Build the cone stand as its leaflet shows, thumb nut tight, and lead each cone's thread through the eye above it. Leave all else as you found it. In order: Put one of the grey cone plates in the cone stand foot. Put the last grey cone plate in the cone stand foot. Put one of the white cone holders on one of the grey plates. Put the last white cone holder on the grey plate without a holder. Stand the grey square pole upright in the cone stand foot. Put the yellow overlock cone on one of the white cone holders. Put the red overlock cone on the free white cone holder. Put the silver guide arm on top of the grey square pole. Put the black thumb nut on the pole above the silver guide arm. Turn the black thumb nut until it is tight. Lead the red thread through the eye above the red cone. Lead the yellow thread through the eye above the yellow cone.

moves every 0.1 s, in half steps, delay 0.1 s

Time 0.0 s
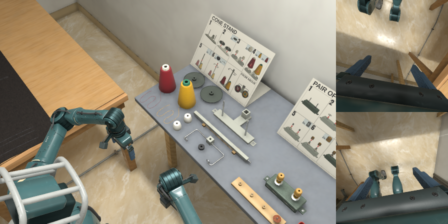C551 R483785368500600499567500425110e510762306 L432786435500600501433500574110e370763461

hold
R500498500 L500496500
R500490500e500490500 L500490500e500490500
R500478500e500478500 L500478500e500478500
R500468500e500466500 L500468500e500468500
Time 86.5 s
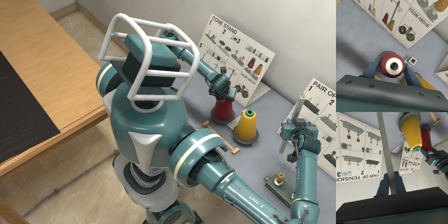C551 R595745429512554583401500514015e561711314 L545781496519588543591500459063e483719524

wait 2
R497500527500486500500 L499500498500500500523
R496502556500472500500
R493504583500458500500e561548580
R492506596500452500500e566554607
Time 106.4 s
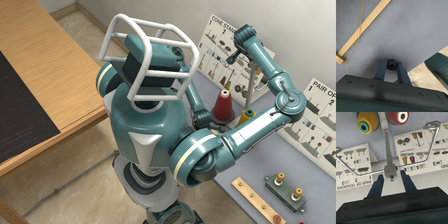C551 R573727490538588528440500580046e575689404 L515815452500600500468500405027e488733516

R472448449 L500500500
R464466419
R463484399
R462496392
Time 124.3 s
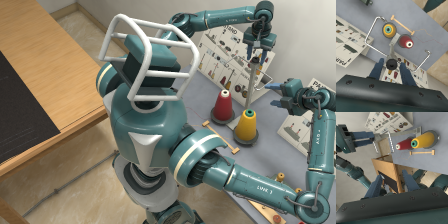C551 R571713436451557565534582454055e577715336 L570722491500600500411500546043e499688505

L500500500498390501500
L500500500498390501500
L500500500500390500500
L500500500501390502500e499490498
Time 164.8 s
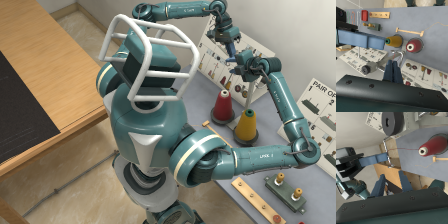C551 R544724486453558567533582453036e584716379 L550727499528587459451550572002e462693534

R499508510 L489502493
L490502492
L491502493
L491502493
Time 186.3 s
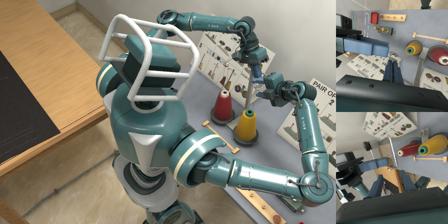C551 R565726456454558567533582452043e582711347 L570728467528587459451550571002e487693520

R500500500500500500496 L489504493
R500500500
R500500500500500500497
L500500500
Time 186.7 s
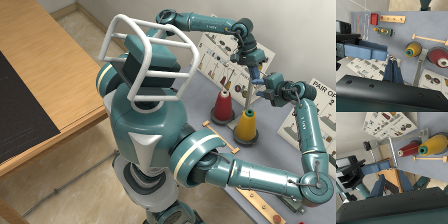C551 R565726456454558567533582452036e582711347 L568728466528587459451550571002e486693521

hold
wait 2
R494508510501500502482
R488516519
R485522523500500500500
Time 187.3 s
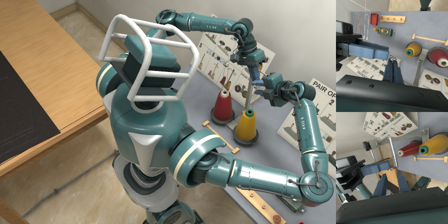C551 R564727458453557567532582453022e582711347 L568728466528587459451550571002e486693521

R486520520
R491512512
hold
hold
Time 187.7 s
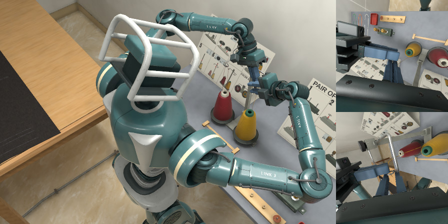C551 R561730461453557567532582453018e582713351 L568728466528587459451550571002e486693521

R502500499500500500482
hold
hold
hold
hold
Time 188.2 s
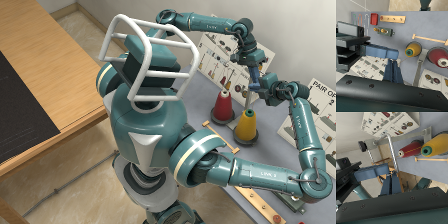C551 R562730461453557567532582453003e582713351 L568728466528587459451550571002e486693521

hold
hold
hold
hold
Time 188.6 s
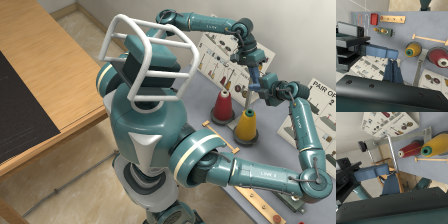C551 R562730461453557567532582453000e582713351 L568728466528587459451550571002e486693521

L500500500500500500512
hold
hold
hold
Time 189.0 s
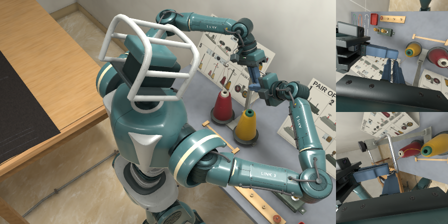C551 R562730461453557567532582453000e582713351 L568728466528587459451550571011e486693521

L499494503
L494478513
R495500496 L488462523500500500516
R478500487 L482454529
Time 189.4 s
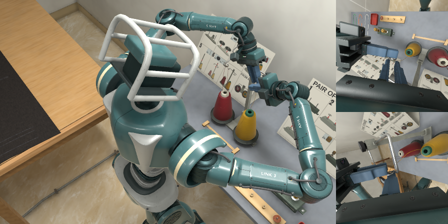C551 R562730461453557567532582453000e582713351 L568726467528587459451550571014e486693521

R465500477 L474454534
R457502470499500498500 L457462544e455482527
R455506467494500494500 L439472555
R452510463485500490500 L428480563
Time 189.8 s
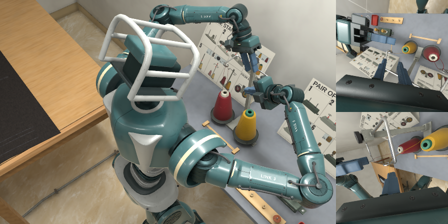C551 R556730457454558567533582452000e581712346 L562717474528587459451550571030e479689525

R453516460477500485500 L425484566
R456520461473500481500 L425484566
R460524461469500479500 L424484564
R460528461466500478500 L425486566e420502522
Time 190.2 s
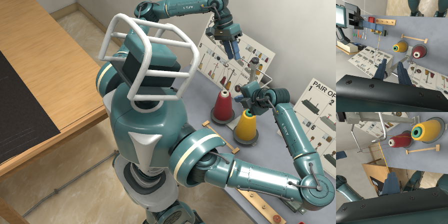C551 R546733449460571558540570442000e581708344 L546713488529586459451550571030e463690533

R464540463469500479500e508474530 L431486560
R473558467473500481500e507484528 L446488546
R486576473477500485500e507504524 L465492530
R503588486486500492500e504522514 L485498514
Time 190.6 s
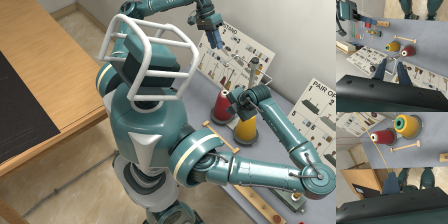C551 R539742441473587541549549428000e582703350 L531710500529586458451551571030e448691537

R515596498
R521598504
R521596504 L500498500502500499500
R521598504 L500500500
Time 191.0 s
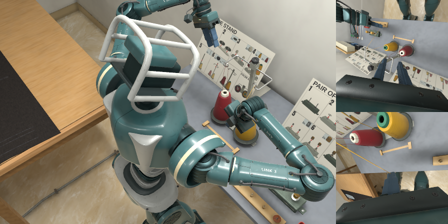C551 R540761439476590535551543425000e583710351 L530710501528586458451550571030e447692537

R521592504
R516574504
R513552502e498514504 L500500500
R505526501
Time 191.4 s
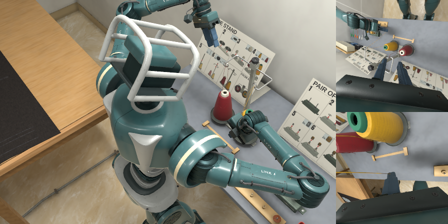C551 R544780440475590535551543425000e582719351 L530710501529587459451550571030e446692537

hold
hold
hold
hold
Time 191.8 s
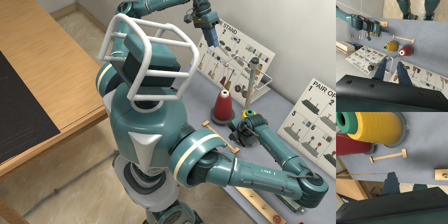C551 R545784440476590535551543425000e582719351 L529710501528587459451550571030e446691537

hold
hold
hold
hold
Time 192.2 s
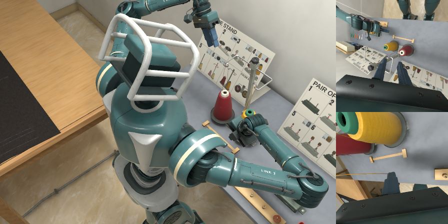C551 R545784440476590535551543425000e582719351 L529710501528587459451550571030e446691537

hold
hold
hold
hold
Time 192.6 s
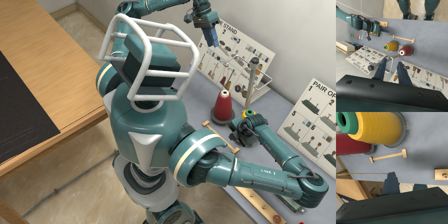C551 R545784440476590535551543425000e582719351 L529710501529587459451550571030e446691537

hold
hold
hold
hold
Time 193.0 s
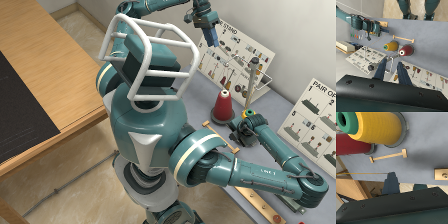C551 R545784440476590535551543425000e582719351 L529710501529587459451550571030e446691537

hold
R500500500500500500530 L483500510500500500520
R501496497500500500540 L466500520
R504480479500500500540 L447500529
R509460460500500500536 L441500533
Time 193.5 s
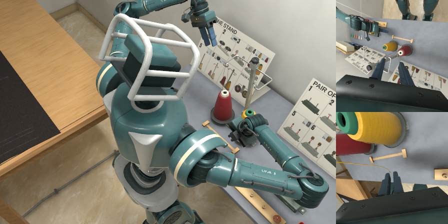C551 R545784440476590535551543425009e582719351 L527710503528587459451550571037e443692537

R514442438 L447500529
R516430425 L463500520
R518426420 L483500510
R517428423 L495500503
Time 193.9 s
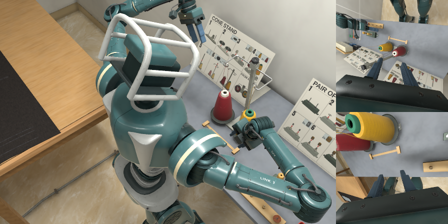C551 R548772428476590535551543425049e577713336 L515710509529586459451550571050e433695538

R513442436499498498500
R510458454
R505478476
hold
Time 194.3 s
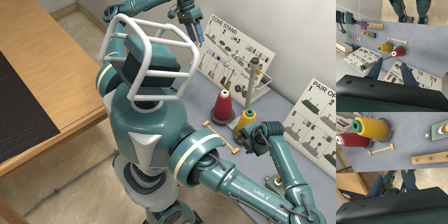C551 R551759415476591535552542426050e567708321 L515710509528586459451550571050e432695538

hold
hold
hold
hold
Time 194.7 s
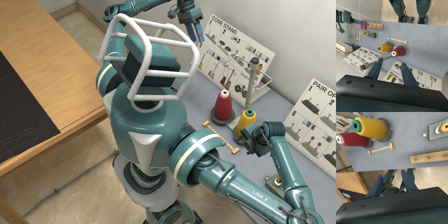C551 R551759414476591535552542426050e567708320 L515710510528587459451550571050e432695538

hold
hold
hold
hold
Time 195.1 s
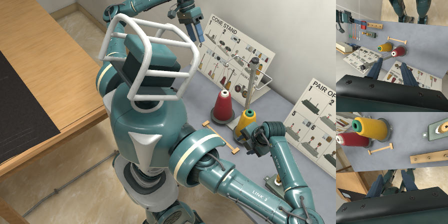C551 R551759414476591535552542426050e567708320 L515710510528587459451550571050e432695538

hold
hold
hold
hold
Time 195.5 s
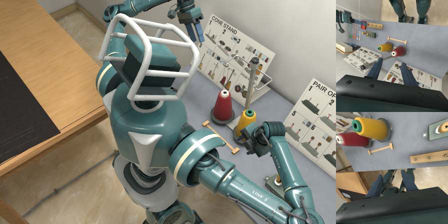C551 R551759414476591535552542426050e567708320 L515710510528587459451550571050e432695538

done
